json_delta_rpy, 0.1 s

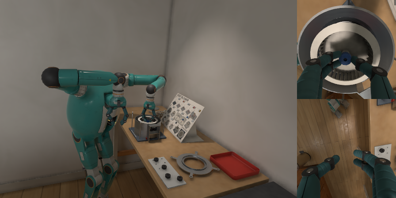R 382 -253 226, 0 0 -100, 71 70 0, 31, tips 0 -24 145, 12 24 146, -12 23 146. L 363 137 115, -1 -1 -100, 99 12 -1, 19, tips 0 18 145, 12 -19 146, -12 -19 146. Base. Camera 967 -1000 615, -46 85 -25, 87 49 8

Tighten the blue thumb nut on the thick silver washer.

{"left": {"position": {"x": 0.5, "y": -0.4, "z": -1.0}, "rotation": {"roll": -0.5, "pitch": -0.4, "yaw": -12.1}, "grip": 0.03}}
